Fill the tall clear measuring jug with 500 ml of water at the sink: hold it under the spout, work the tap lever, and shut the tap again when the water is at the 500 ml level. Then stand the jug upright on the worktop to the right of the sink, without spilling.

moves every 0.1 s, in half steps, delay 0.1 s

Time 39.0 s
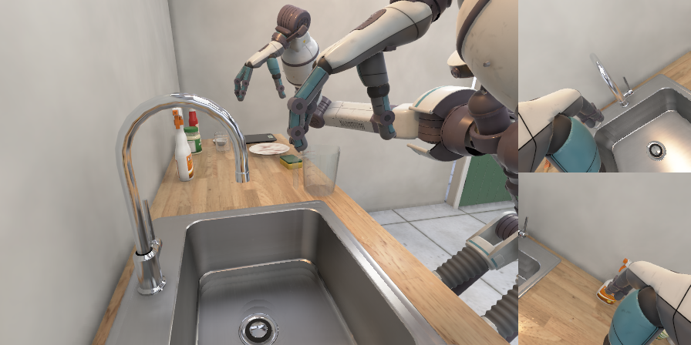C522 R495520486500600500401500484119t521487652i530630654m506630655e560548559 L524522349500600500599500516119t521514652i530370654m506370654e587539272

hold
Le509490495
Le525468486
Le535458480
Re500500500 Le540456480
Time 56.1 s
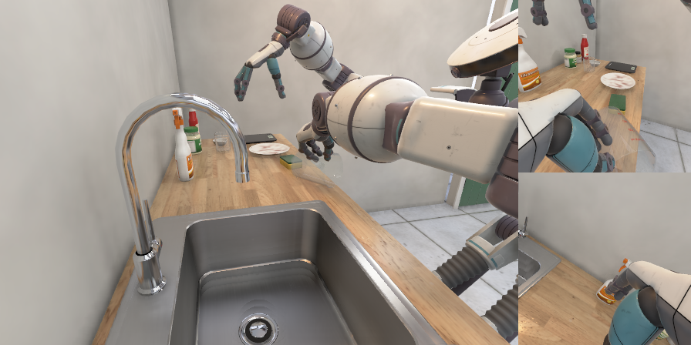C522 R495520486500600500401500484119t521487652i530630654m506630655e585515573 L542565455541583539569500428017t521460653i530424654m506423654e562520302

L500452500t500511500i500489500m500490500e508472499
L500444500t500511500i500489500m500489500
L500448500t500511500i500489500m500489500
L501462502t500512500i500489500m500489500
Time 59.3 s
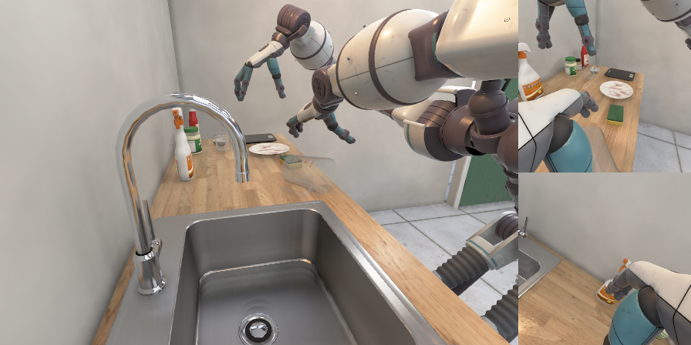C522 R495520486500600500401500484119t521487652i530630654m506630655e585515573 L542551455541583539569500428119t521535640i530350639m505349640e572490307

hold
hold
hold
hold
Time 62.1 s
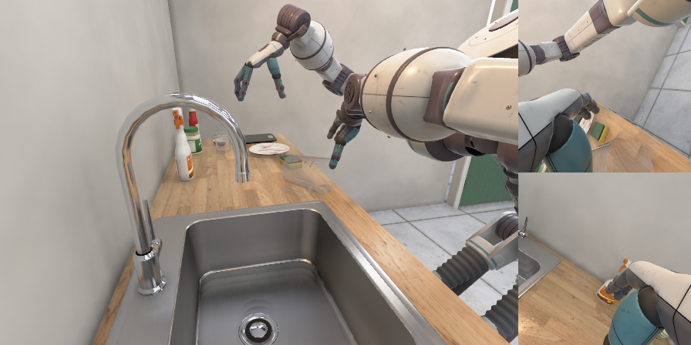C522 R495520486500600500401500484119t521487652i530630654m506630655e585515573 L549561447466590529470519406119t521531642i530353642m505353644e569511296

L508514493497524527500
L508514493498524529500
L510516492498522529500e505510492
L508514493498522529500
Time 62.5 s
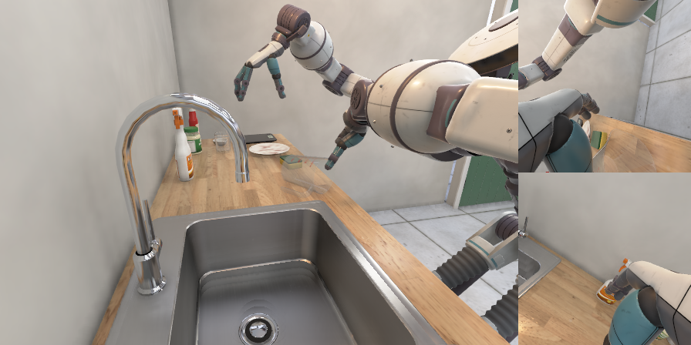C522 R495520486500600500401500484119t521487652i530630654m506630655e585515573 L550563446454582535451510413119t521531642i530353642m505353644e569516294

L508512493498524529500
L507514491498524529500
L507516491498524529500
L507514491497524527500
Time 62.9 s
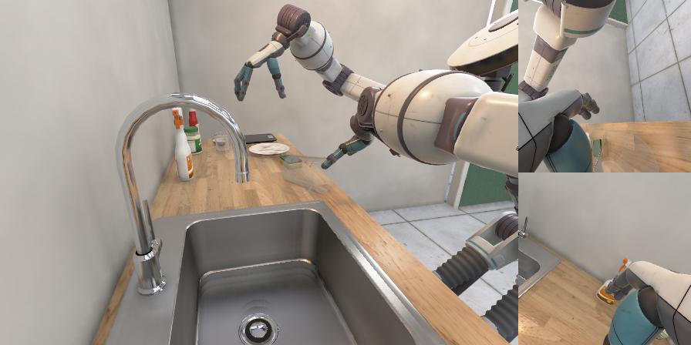C522 R495520486500600500401500484119t521487652i530630654m506630655e585515573 L551566445444571543437497423119t521531642i530353642m505353644e570519291

L504512494497520525500e503512492
L504510494498518522500e505508492
L503508497498514516500
L503504497499508509500
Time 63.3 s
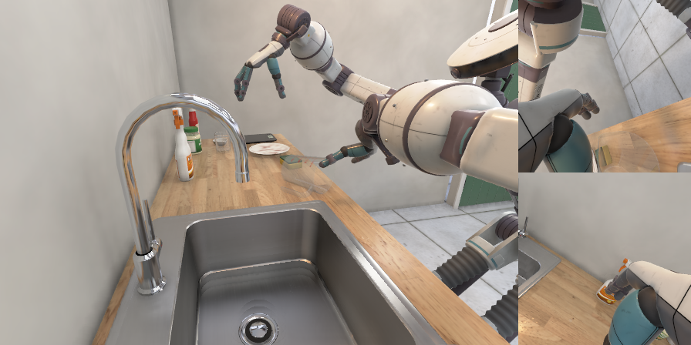C522 R495520486500600500401500484119t521487652i530630654m506630655e585515573 L552568444439562550428483433119t521531642i530353642m505353644e571523289

hold
L500500500
L500500500500500500500
hold
L500502500
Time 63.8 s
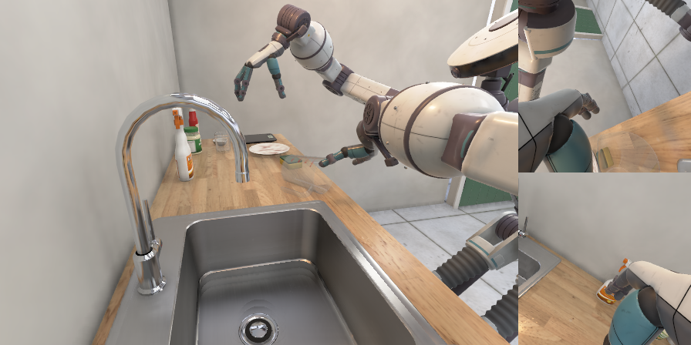C522 R495520486500600500401500484119t521487652i530630654m506630655e585515573 L552568443439560552427481435119t521531642i530353642m505353644e571524289

L495508504497500503500
L490516508494500507500
L482526515489500511500
L476536522486500514500
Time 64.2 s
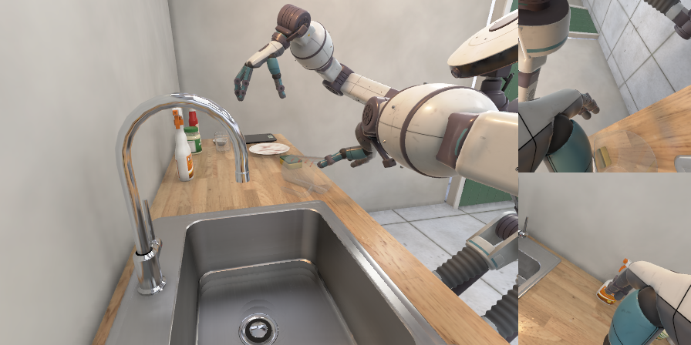C522 R495520486500600500401500484119t521487652i530630654m506630655e585515573 L551570444437559550427477435119t521531642i530353642m505352644e570523290

L471538526488500513500e468486545
L469536525492500507500e472494539
L469530520
L472526517
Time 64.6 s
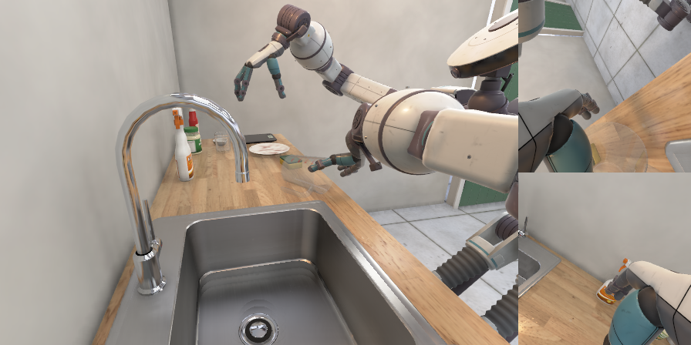C522 R495520486500600500401500484119t521487652i530630654m506630655e585515573 L544578449433558546429467437119t521531642i530353642m505352644e564521299

L476522516
L479518512
L487514509
L491508505
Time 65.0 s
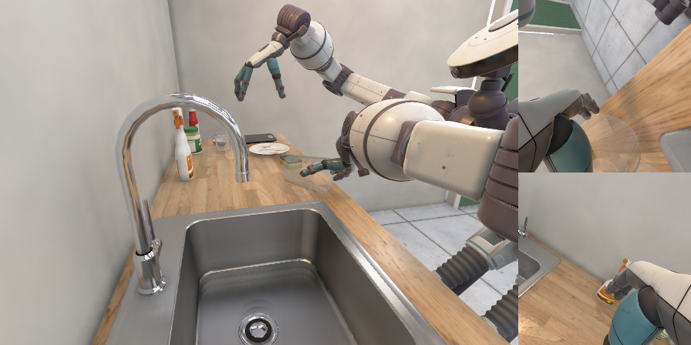C522 R495520486500600500401500484119t521487652i530630654m506630655e585515573 L540582453433558546429467438119t521531642i530353642m505352644e560525302

hold
L498500501
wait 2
Lt500498500i500501501m500502501
Lt500495503i500504504m500505504
Li500505504m500505504
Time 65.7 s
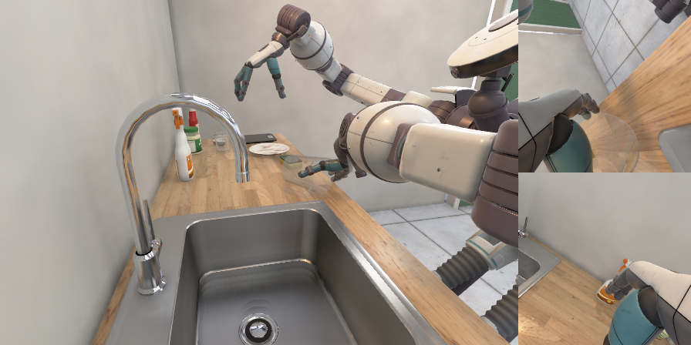C522 R495520486500600500401500484119t521487652i530630654m506630655e585515573 L539583453433558546429467437119t521530642i530353642m505353644e560525303

Lt500496504i500506504m500505504
Lt500498501i500507504m500506503
Li500506504m500506504
Lt500498500i500505503m500505503
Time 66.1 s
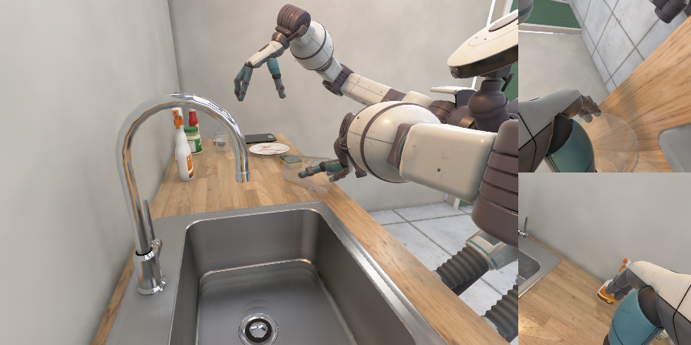C522 R495520486500600500401500484119t521487652i530630654m506630655e585515573 L539583453433558546429467437119t521525646i530360647m505359649e560525303

Lt500498502i500505503m500505503
Lt500497503i500500499m500506503
Lt500497503m500505503
Lt500494503m500505502
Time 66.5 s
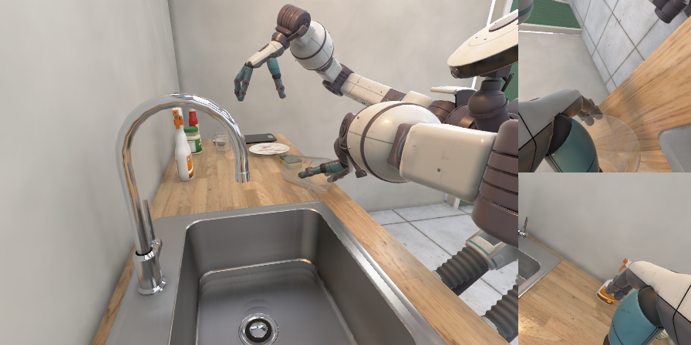C522 R495520486500600500401500484119t521487652i530630654m506630655e585515573 L539583453433558546429467437119t521523647i530365651m506366653e560525303

Lt501493503i500498499m500505501
Lt501493503i500497499m500505500
Lt500499500m500505500
Lt500502499m500505500
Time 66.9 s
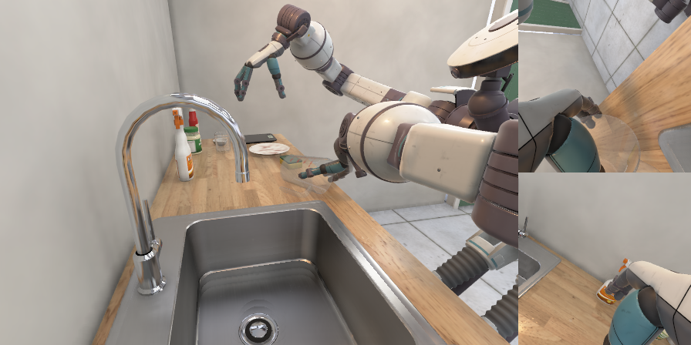C522 R495520486500600500401500484119t521487652i530630654m506630655e585515573 L539583453433558546429467437119t521517650i530362649m506372654e560525303

Lt500496501i500503501m500502500
Lt500483504i500511504m500505501
Lt501471505i500518505m500509501
Lt501470504i499518505m500512501
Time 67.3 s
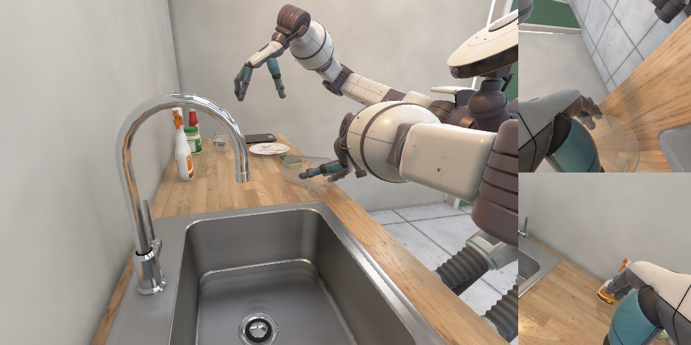C522 R495520486500600500401500484119t521487652i530630654m506630655e585515573 L539583453433558546429467437119t521511652i530367650m505374655e560525303

Lt501473504i499517505m501522500
Lt500471505i499521507m501523499
hold
Lm501520499
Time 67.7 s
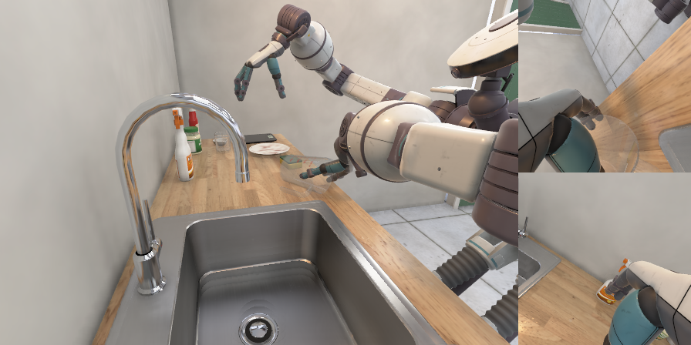C522 R496520486500600500401500484119t521487652i530630654m506630655e585515573 L539583453433558546429467438119t521511652i530368652m505375655e560525303

Rt500501501i500499501m500498500
Rt500505501i500495501m500495500 L497496499
Rt500508501i500492501m500492500 L497488499
Rt500510501i500491500m500490500 L495474498502498499500
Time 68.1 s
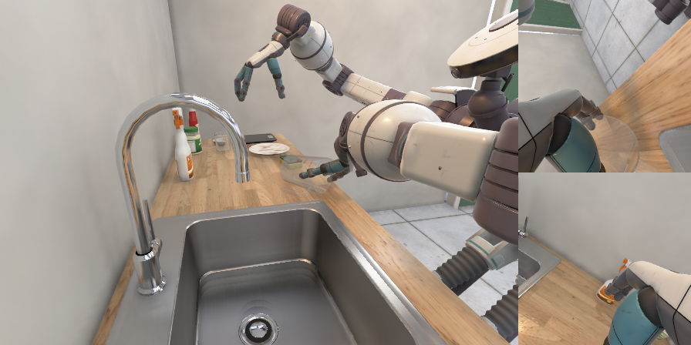C522 R495520486500600500401500484115t521490653i530624655m506627654e585515573 L539582453433559545429467438119t522513652i530366652m505375655e560525303

Rt500510500i500495498m500489500 L495464493501496497500e509478496
Rt500511500i500497498m500489500 L494456490502490495500e512474493
Rt500511500i500496499m500489500 L494452490505486490500e515474488
Rt500511500i500493500m500489500 L491456488507480484500
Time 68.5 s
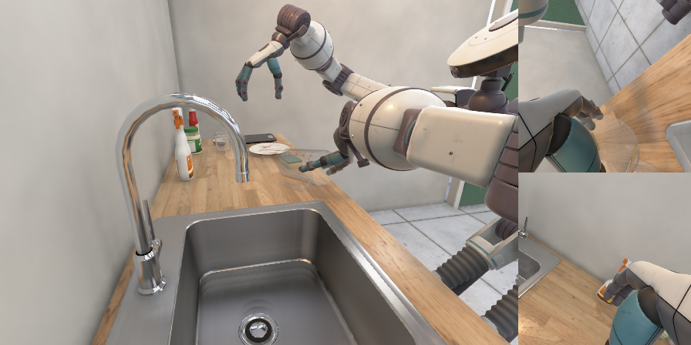C522 R495520486500600500401500484091t522503653i530616655m506614654e585515573 L538575451433560543431470434119t522513652i531366652m505375655e562521302

Rt500511500i500490500m500489500 L489460487509474479500
Rt500511500i500489500m500489500 L489464487508472477500
Rt500510500i500489500m500489500 L491466487510472477500
Rt500509500i500489500m500488500 L491466487510472477500e515484488
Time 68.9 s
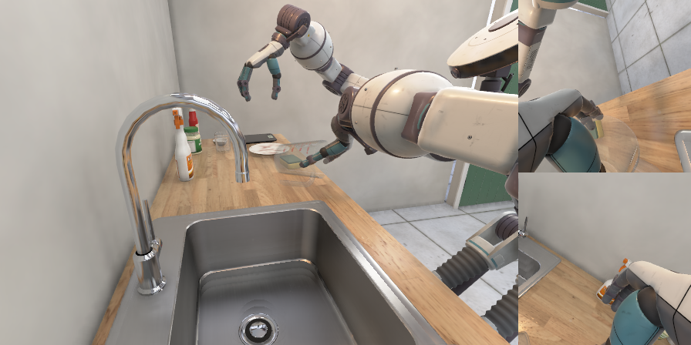C522 R495520486500600500401500484065t521516653i530604655m506600655e585515573 L536567448436568534441484421119t522513652i530366652m505375655e564518300

Rt500509500i500489500m500488500 L490466485510470477500e516478492
Rt500509500i500489500m500489500 L488470481508470477500e518478486
Rt500509500i500489500m500495500 L487476477508472477500
Rt500507500i500495500m500496500 L485482473510472475500
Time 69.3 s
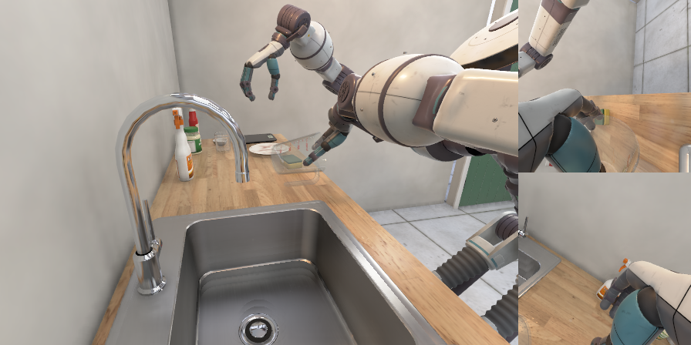C522 R495520486500600500401500484041t521527653i530590655m506586655e585515573 L534561444442577526458499409119t522513652i530366652m505375655e567514297

Rt500503500i500495500 L482486470510472475500
Rt500499500i500499500m500499500 L481490469508470477500
Rt500504499i500495499m500498499 L481492467508470477500t498464505m502519499e522494479
Rt500501500i500498500m500499500 L483492466508472477500e524492478
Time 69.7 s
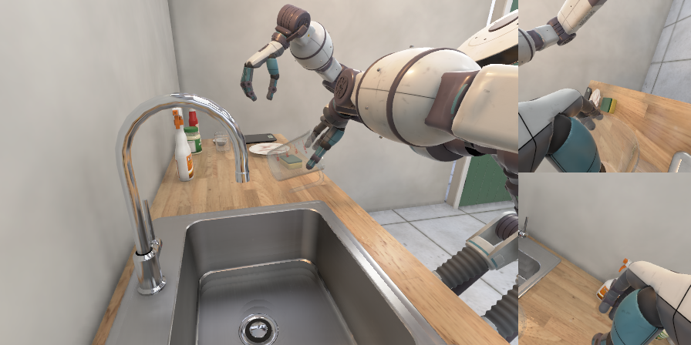C522 R495520486500600500401500484033t521531653i530585655m506583655e585515573 L531559438452585520479511403119t522513652i530366652m505375655e571514292

Rt500503500i500498500m500499500 L482492464508472477500
Rt501507498i500495499m500498499 L482492464508472477500
Rt499500500i501500500m500501500 L482494464508470476500
Rt500498500i500501500 L483492466508470476500t499465505i497524505m502520499
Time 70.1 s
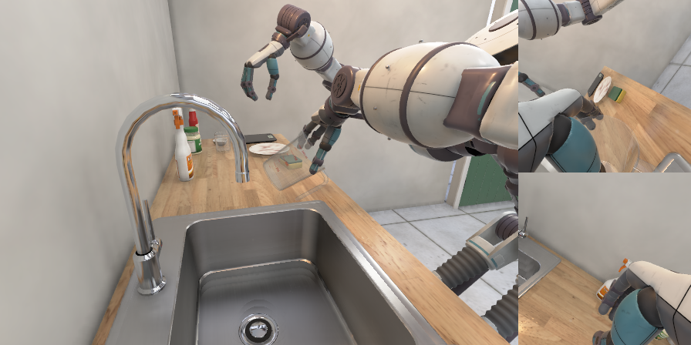C522 R495520486500600500401500484024t522536652i530580654m506582654e585515573 L527557430464592516502518402119t521513652i531366652m505375655e576513288

L481492467508470477500
L480492465508472477500e521494483
L480494465508472477500e521492483
L482492464508470477500e521494483
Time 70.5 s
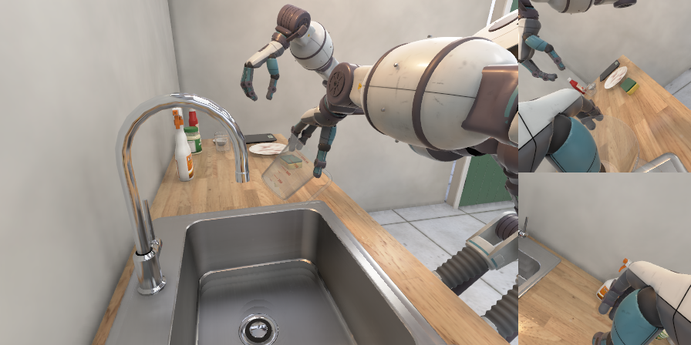C522 R495520486500600500401500484030t522533653i530583654m506583654e585515573 L524556423477596516526522406119t521513652i530368652m505375655e580513284

L482494464508470476500e520498484
L482494464508472476500e520498484
R499500498 L481496462508472477500e521498483
R495502491498500501500 L485494461510470481500e528496478
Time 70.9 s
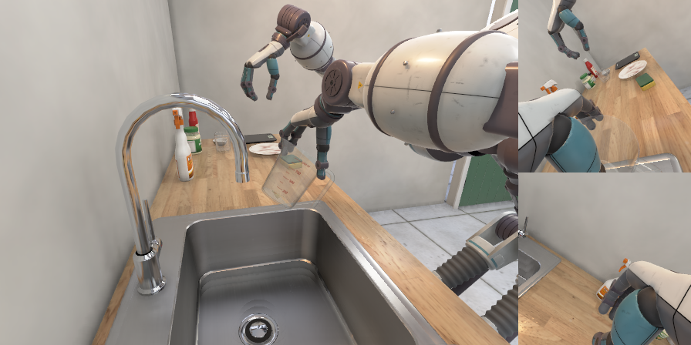C522 R495520486500600500401500484030t522533653i530583654m506583654e585515573 L520555416491598518549520415119t521513652i530368652m505375655e584512280

R488506481494502500500e484508493 L489496459511468483500
R478510466487504501500e472518489 L493498453511466485500
R467514448483506500500e457528482 L496504450511466489500
R456520431477508500500e444532472 L498504449510464494500
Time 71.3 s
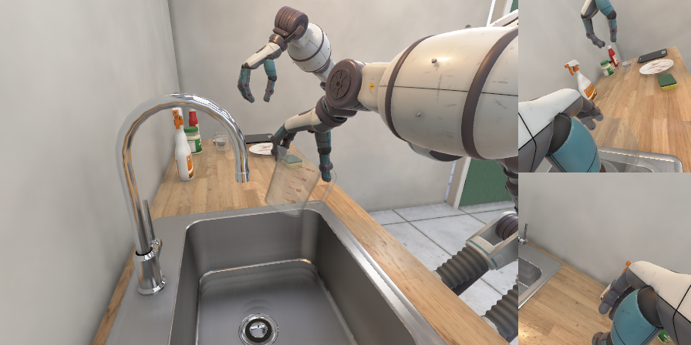C522 R492522481499600494401499486030t522533653i530583654m506583654e582516572 L518555407498597525570519431119t521513652i530369652m505375655e591512275

R450524421472510500500e449528473 L501504448510464494500
R446526416470510501500 L503504447512464493500
R448526415471510503500 L505504447512464493500
R447528413471510503500 L505504447510464494500i498521505
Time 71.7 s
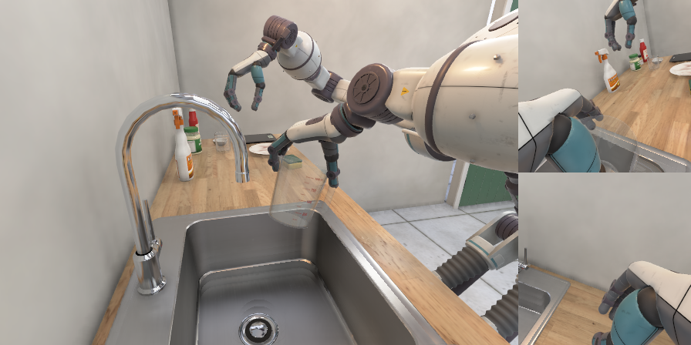C522 R481526463499597475400497493030t522533653i530583654m506583654e571521566 L518556397496594533586520454119t521513652i530369652m505375655e601513268

R447528413469510503500 L503504447510464494500
R446528416469512503500e463514471 L502504450510464494500e539530472
R446528416469512503500e462512468 L504504449510464494500e536534476
R447526413469510503500e461516466 L503504447510464494500
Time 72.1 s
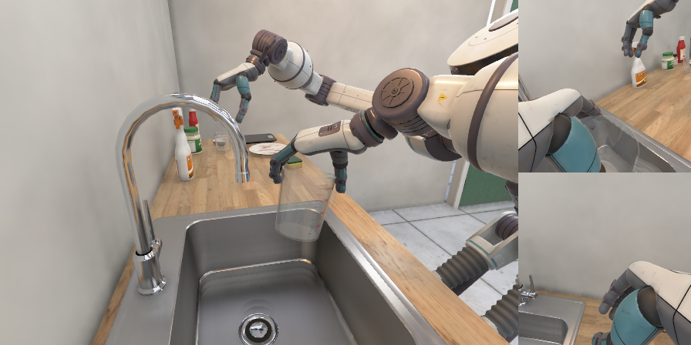C522 R470532445495590456400495502030t522532653i530583654m506583654e562524559 L519557386491592539596518480119t521513652i530368652m505375655e610518262

R447526413468510501500 L503504447510464494500
R448526415468510501500 L501504448510464494500
R446526416469512503500 L500506449510464494500
R445528414469512503500 L489510444512464493500
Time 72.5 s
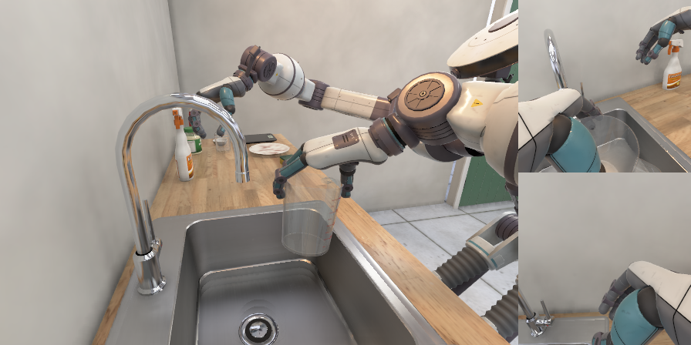C522 R459537426491578438401497510030t522532653i530583654m506583654e553528551 L519558375484588544599514508119t521513652i530368652m505375655e618523257

R447528411469510503500 L478512438512464493500e521512492
R447530413471510503500 L461516433510464494500t500466505m502521500e511506496
R450532414471512503500 L448518432510466494500e502506499
R454534419475510503500 L437520443509470495500e486506503
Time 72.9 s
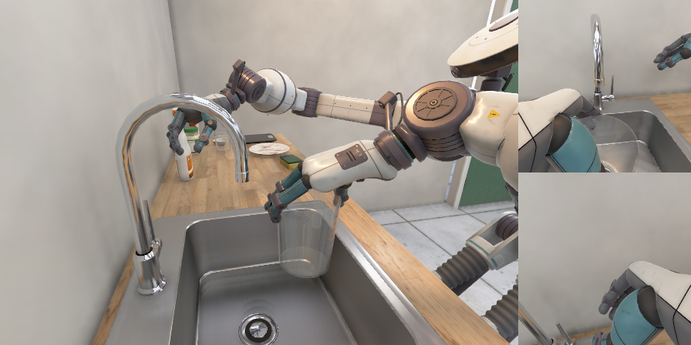C522 R447542407486564424402498517030t522532653i530583654m506583654e544535540 L513560362476585546594508534119t521513652i530368652m505375655e623526255

R459534421480508503500 L431518456507472495500e469502510
R469534426485506501500 L426516479506478498500e451494519
R476536432 L424512497506482498500
R483530444 L433508509504488499500
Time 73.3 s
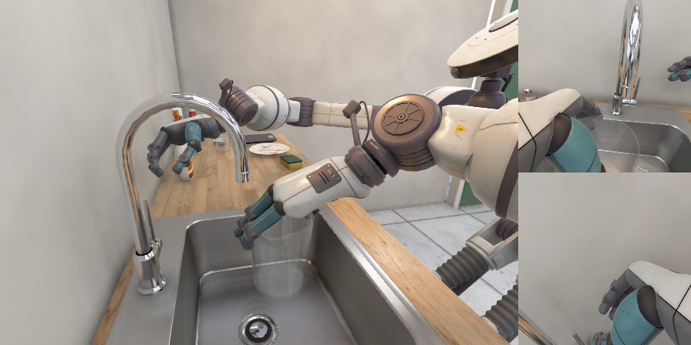C522 R440549391482554418402501522030t522532653i530583654m506583654e536542528 L498564354471584547586502550119t521512652i530368652m505375655e617526257

R489528455 L442506512502492499500
R493518471 L459504511500494500500
R497512480 L476500509
L491498505
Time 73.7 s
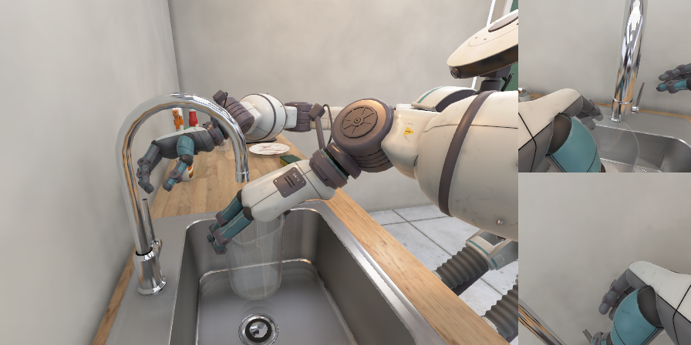C522 R437554382481554418403500522030t522532653i530583654m506583654e532546519 L487566356469583546583500556119t521512652i530368652m505375655e607525262

hold
R502498499498500501500 L500500500501498502500
Re501494502
R500502500 L500500500500500500500
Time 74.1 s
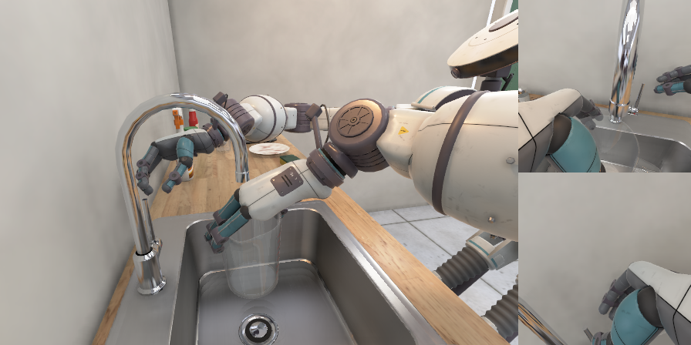C522 R437554382481553417403500522030t522532653i530583654m506583654e531546518 L486566357469583546583500556119t521512652i530368652m505375655e605525262

hold
hold
hold
Re500478500
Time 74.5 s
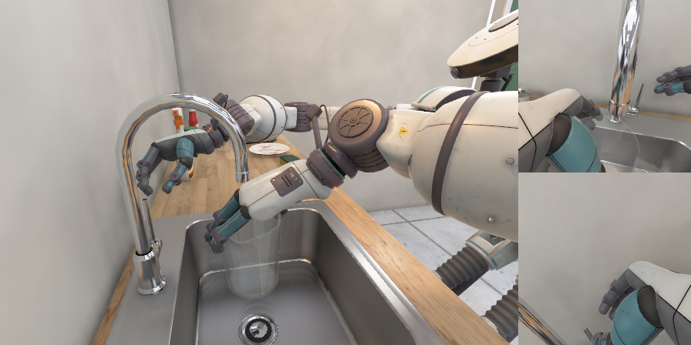C522 R437555382481553417403500522030t522532653i530583654m506583654e531546519 L486566357469583546583500556119t521512652i530368652m505375655e605526262

Re504456505
Re503448501
Re504448500 Lt499468505i497521505e501494502
Re504450499
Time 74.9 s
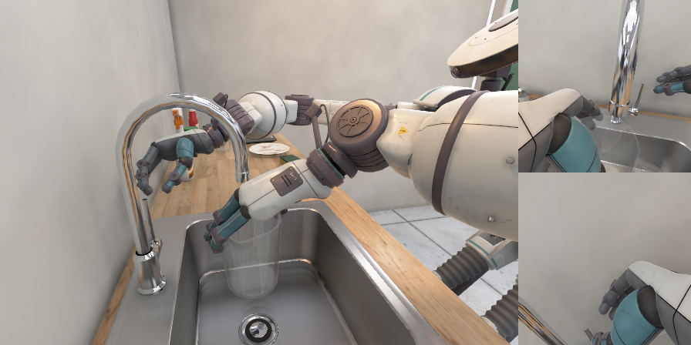C522 R437555381481553417403500522030t522532653i530583654m506583654e532539519 L486566357469583546583500556119t521512652i530368652m505375655e605525262

Re506450500
hold
hold
hold
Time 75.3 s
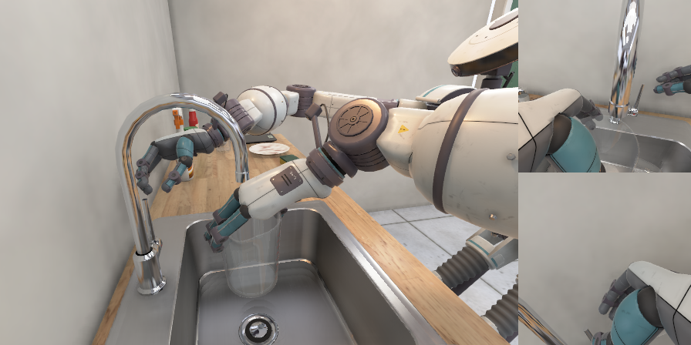C522 R437554382481553417403500522030t522532653i530583654m506583654e533530519 L486565357468583546583500556119t521513652i530368652m505375655e605524263

hold
hold
R498504488
R494512474
